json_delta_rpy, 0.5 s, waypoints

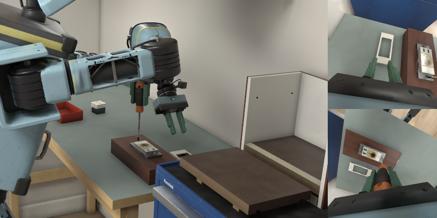R 409 58 206, 0 1 -100, -72 69 0, 33. L 559 79 86, 12 -63 -77, -98 -18 0, 30. Base. Camera -88 -1563 728, 32 90 -31, 95 -32 5

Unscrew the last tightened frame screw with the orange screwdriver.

{"right": {"position": {"x": -0.6, "y": 1.2, "z": 3.5}, "rotation": {"roll": 0.0, "pitch": 0.0, "yaw": -39.7}, "grip": 0.00}, "left": {"position": {"x": 0.1, "y": 0.0, "z": 0.1}}}
